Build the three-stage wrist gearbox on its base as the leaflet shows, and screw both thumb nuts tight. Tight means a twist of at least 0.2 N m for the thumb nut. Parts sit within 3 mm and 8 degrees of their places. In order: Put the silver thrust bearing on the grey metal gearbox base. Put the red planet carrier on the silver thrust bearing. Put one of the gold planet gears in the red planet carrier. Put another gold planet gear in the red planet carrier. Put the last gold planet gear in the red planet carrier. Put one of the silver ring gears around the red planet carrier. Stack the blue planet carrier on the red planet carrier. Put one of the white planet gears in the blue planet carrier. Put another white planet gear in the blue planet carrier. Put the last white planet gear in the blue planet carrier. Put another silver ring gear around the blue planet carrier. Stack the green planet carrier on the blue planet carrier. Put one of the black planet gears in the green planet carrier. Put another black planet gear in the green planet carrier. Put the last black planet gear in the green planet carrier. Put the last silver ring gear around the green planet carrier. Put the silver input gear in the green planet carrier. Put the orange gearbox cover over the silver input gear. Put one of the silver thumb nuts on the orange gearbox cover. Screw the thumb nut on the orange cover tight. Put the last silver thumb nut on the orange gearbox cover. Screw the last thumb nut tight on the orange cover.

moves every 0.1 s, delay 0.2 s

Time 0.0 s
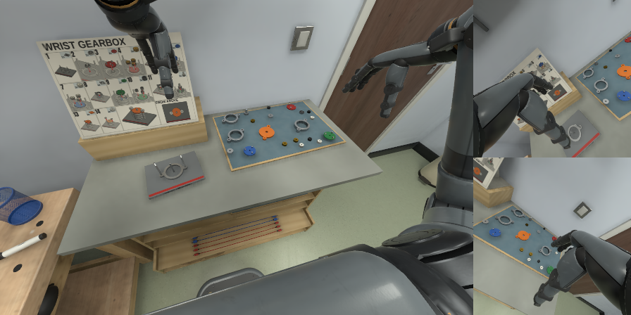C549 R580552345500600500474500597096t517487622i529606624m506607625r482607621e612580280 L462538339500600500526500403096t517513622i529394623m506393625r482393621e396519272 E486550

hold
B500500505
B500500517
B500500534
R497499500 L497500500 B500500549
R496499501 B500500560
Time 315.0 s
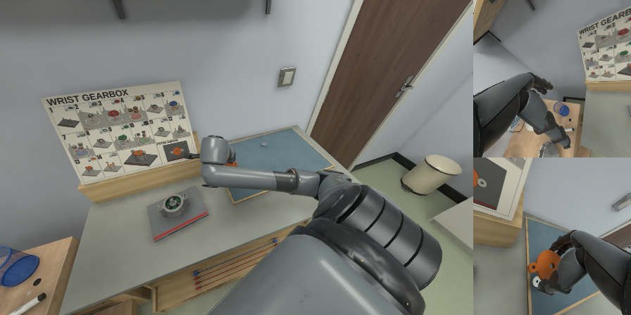C544 R485620357504600503519497598064t517506624i527587625m506587624r486543556e565597319 L390540277500600500589500454096t517513622i529394623m506393625r482393621e386523187 E462545

R461496471499498500500e459449537
R461495471e455456527
R460495470499498500500e450464518
R460496470e448473509
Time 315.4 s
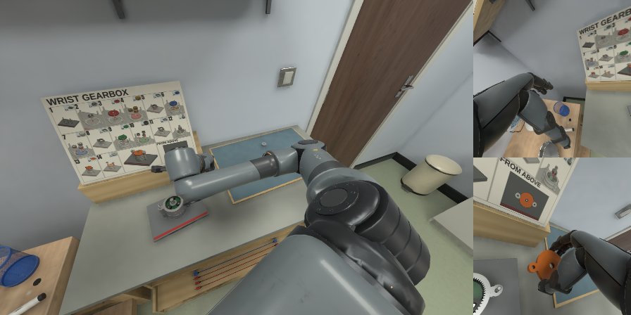C545 R467618343505600504516496599064t517506624i527587625m506587624r486543556e549580336 L390540277500600500589500454096t517513622i529394623m506393625r482393621e386523186 E462545

R461499471499498500500e450480502
R465503474e455483498
R472508479499499500500e464483497
R484512487499498500500t501523498e478485498
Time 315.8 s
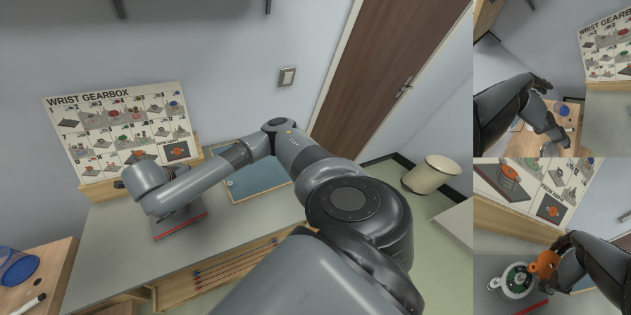C544 R450617331505600504514496599064t517506624i527587625m506587624r486543556e527567340 L390540277500600500589500454096t517513622i529394623m506393625r482393621e386523187 E462545

R493513494e490491499
R498508499e497496500
hold
hold
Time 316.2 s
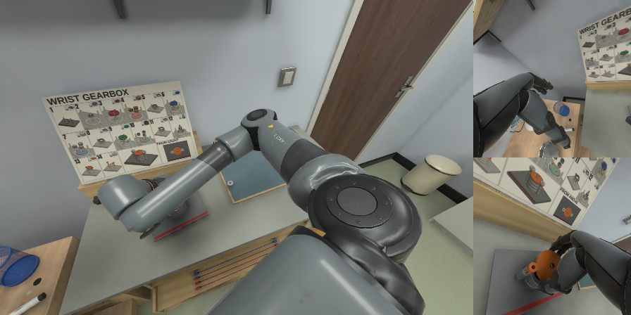C544 R441621324505600503512496599064t517506624i527587625m506587624r486543556e516561339 L390540278500600500589500454096t517513622i529394623m506393625r482393621e386523187 E462545

hold
hold
R502498502501500501500e501495501
R504496503502500502500e505491503
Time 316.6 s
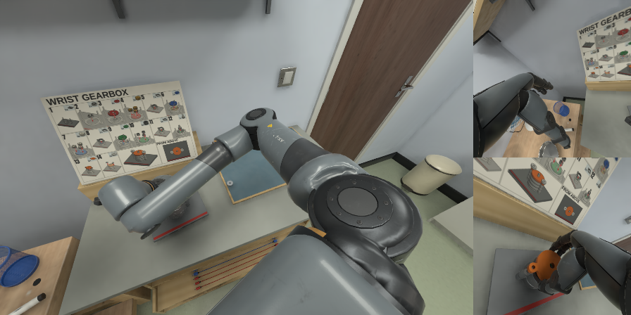C544 R441622324505600503512497599064t517506624i527587625m506587624r486543556e515561339 L390540277500600500589500454096t517513622i529394623m506393625r482393621e386523187 E462545

R504497503e504495502
R502499501e502498501
hold
hold
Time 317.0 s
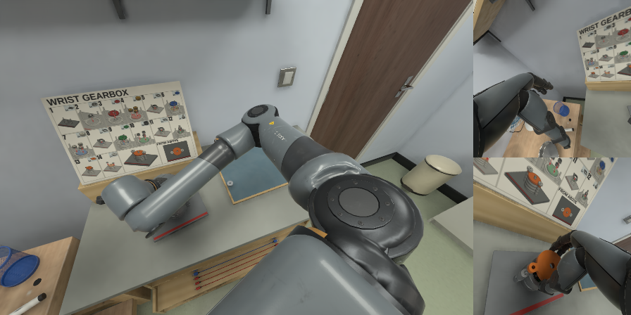C544 R442621326503600505512495599064t517506624i527587625m506587624r486543556e516559340 L390540278500600500589500454096t517513622i529394623m506393625r482393621e386523187 E462545

hold
hold
R500501500
R500503500e498496500
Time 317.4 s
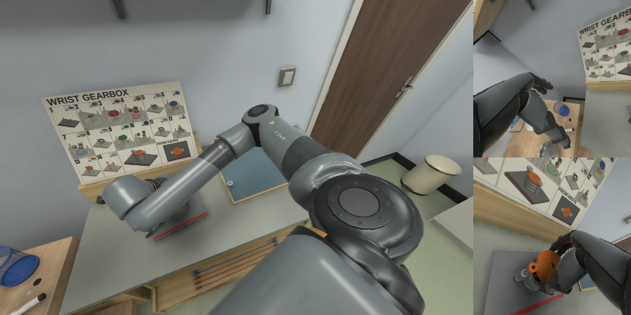C544 R442621325503600504512495599064t517506624i527587625m506587624r486543556e516559340 L390540277500600500589500454096t517513622i529394623m506393625r482393621e386523187 E462545

R500505500e497494500
R500503500e496491500
R501502500t500523498e497493500
R501501500500502500500
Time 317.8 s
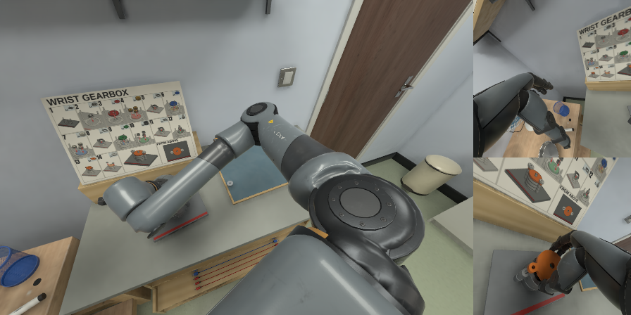C544 R442623325503600504512495599064t517506624i527587625m506587624r486543556e516558340 L390540277500600500589500454096t517513622i529394623m506393625r482393621e386523187 E462545

R500500500500501500500
R500500500500497500500
R500501500
hold
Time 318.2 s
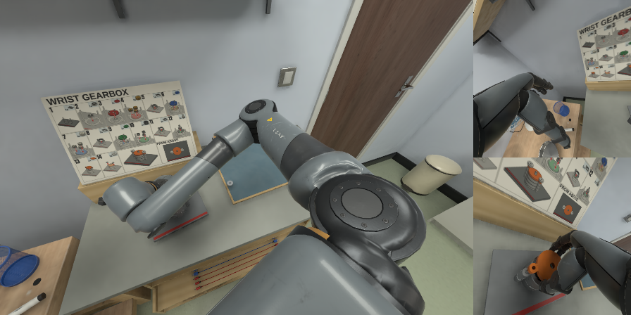C544 R442623326503600505512495599064t516507624i527587625m506587624r486543556e515556340 L390540277500600500589500454096t517513622i529394623m506393625r482393621e386523187 E462545

R501502500500501500500
hold
R500502501
hold
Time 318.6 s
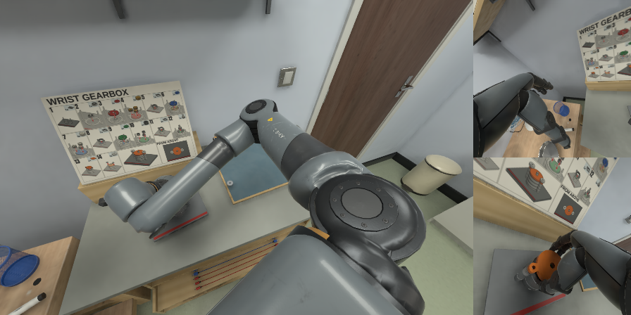C544 R442623326503600505512495599064t516507624i527587625m506587624r486543556e515556340 L390540278500600500589500454096t517513622i529394623m506393625r482393621e386523187 E462545

hold
R501500500
hold
hold
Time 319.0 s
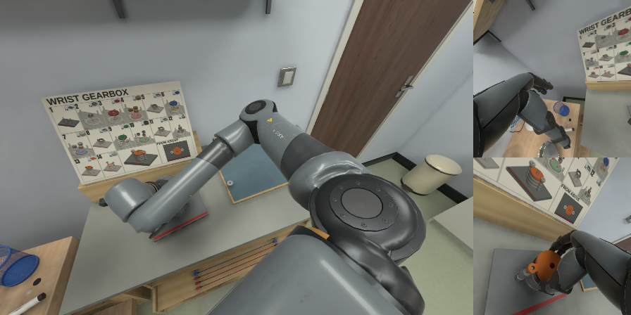C544 R442624326503600505512495599064t516506624i527587625m506587624r486543556e515556340 L390540277500600500589500454096t517513622i529394623m506393625r482393621e386523187 E462545

R501501500t502523498
R501502500
R500504500
R500504500
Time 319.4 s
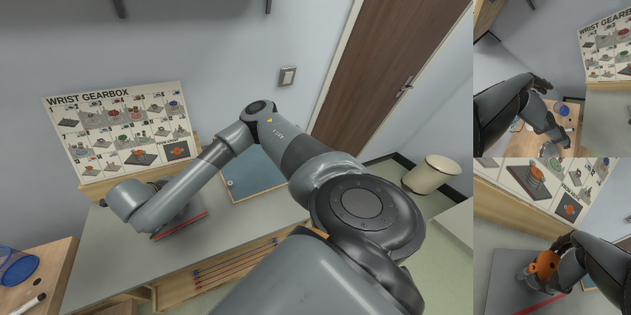C544 R442624325503600505512495599064t516506624i527587625m506587624r486543556e515556340 L390540277500600500589500454096t517513622i529394623m506393625r482393621e386523187 E462545

R500504500
R500503501
R500501501500501500500
R501500500
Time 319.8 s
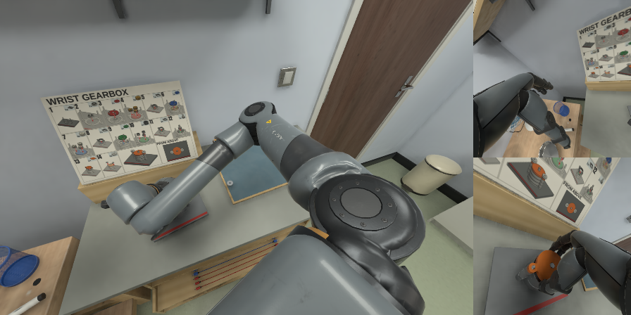C544 R442626325503600505511495599064t517506624i527587625m506587624r486543556e515557340 L390540277500600500589500454096t517513622i529394623m506393625r482393621e386523187 E462545

R501501500
R501501500
R500501499500499500500
hold
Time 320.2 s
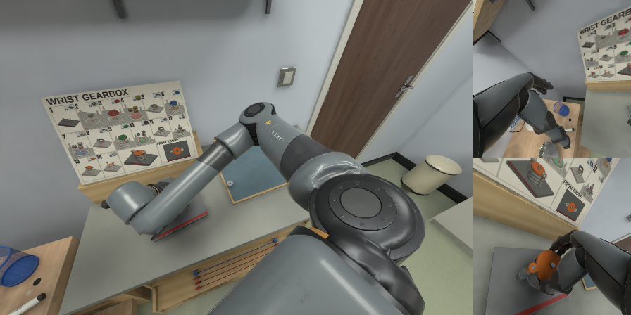C544 R442626325503600505512495599064t517506624i527587625m506587624r486543556e515558340 L390540277500600500589500454096t517513622i529394623m506393625r482393621e386523187 E462545

R500501500500499500500
R500502500
R500502500
R500502500500501500500
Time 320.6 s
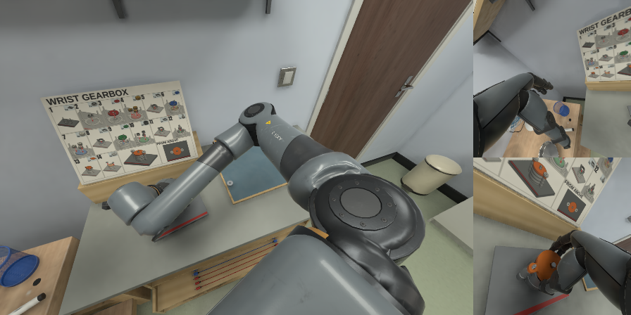C544 R442627325503600505511495599064t517506624i527587625m506587624r486543556e515558340 L390540277500600500589500454096t517513622i529394623m506393625r482393621e386523187 E462545

R501502500
hold
hold
R500500500t501519499i500491500m500491499
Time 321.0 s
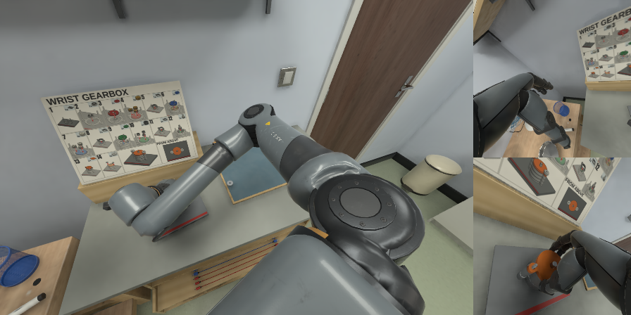C544 R442628325503600505512495599064t517506624i527587625m506587624r486543556e514559339 L390540277500600500589500454096t517513622i529394623m506393625r482393621e386523187 E462545

Rt500507500i500497500m500497500
Rt500499500i500501500m500501500
Rt500499500i500501500m500501500
Rt500498500i500502500m500502500
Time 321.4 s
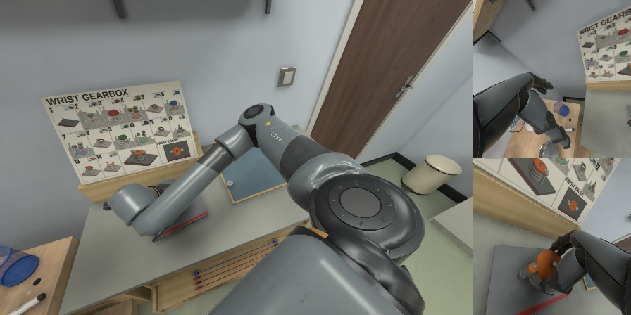C544 R442628325503600505512495599065t516506624i527587625m506587624r486543556e514559339 L390540277500600500589500454096t517513622i529394623m506393625r482393621e386523187 E462545

Rt500498500i500502500m500502500
Rt500495500i500505500m500505500r500500501
Rt500493500i501507500m500507500r500499505
Rr500499506
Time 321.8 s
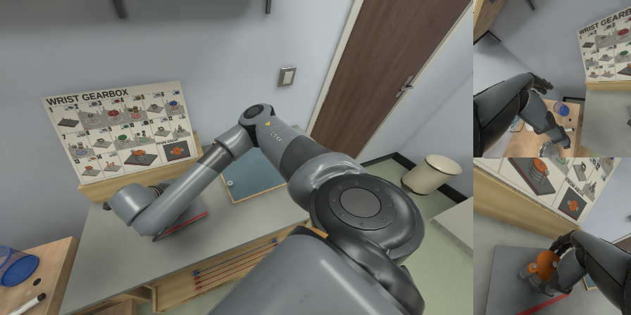C544 R442628325503600505512495599070t516503624i527590625m506590624r486543556e514559339 L390540277500600500589500454096t517513622i529394623m506393625r482393621e386523187 E462545

Rr500499505
Rr500499505
R500494500r500499505
R500487500
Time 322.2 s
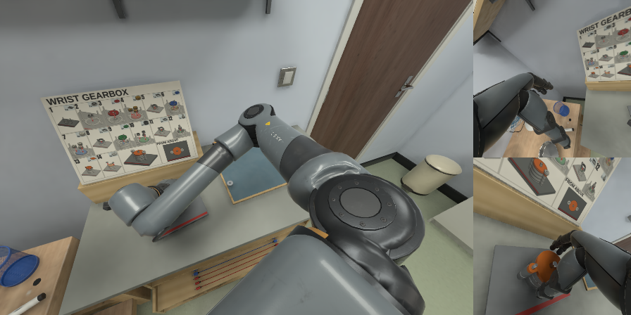C544 R442628325503600505512495599083t516496624i528596625m506596624r487541562e514559339 L390540277500600500589500454096t517513622i529394623m506393625r482393621e386523187 E462545

R501481500e502488502
R501479500e500481502
R500481500e498480501
R500486500e500484501
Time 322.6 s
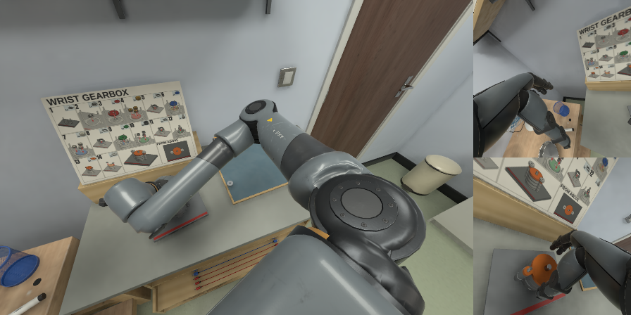C544 R442622325503600505512495599083t516496624i528596625m506596624r487541566e515556340 L390540278500600500589500454096t517513622i529394623m506393625r482393621e386523187 E462545

R500491500e498491500
Re499495500
hold
hold
